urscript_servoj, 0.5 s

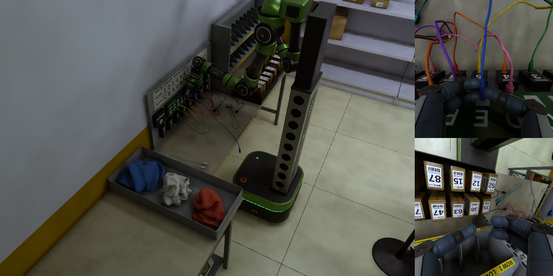R joints 39 -17 143 -1 -108 -138, 298 -322 315, 11 46 -88, -24 87 43, 22, tips 0 -20 130, 12 18 131, -12 19 130. L joints -8 9 94 -37 -96 -94, 542 219 188, 9 -6 -99, 13 99 -5, 3, tips 0 7 127, 12 -13 130, -12 -12 131. Torso joints 760. Base. Camera -423 1809 1490, 35 -66 -67, -88 -48 1
servoj([0.6767, -0.2936, 2.4905, -0.0139, -1.8768, -2.4009]) # right
rq_move(211) # right
set_thumb([0.000, -0.020, 0.130]) # right
set_index([0.012, 0.018, 0.131]) # right
set_middle([-0.012, 0.019, 0.130]) # right
servoj([-0.1316, 0.1518, 1.6360, -0.6513, -1.6680, -1.6422]) # left
rq_move(249) # left
set_thumb([0.000, 0.007, 0.127]) # left
set_index([0.012, -0.013, 0.130]) # left
set_middle([-0.012, -0.012, 0.131]) # left
set_torso([0.760])
set_base([0.000, 0.000, 0.0000])

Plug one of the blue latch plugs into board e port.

servoj([0.6731, -0.2908, 2.4876, -0.0157, -1.8775, -2.3983]) # right
set_index([0.012, 0.019, 0.131]) # right
set_middle([-0.012, 0.019, 0.131]) # right
servoj([-0.1297, 0.1793, 1.6026, -0.6507, -1.6575, -1.6368]) # left
rq_move(255) # left
set_thumb([0.000, -0.001, 0.121]) # left
set_index([0.012, -0.005, 0.126]) # left
set_middle([-0.012, -0.002, 0.126]) # left
set_base([0.000, 0.000, 0.0001])
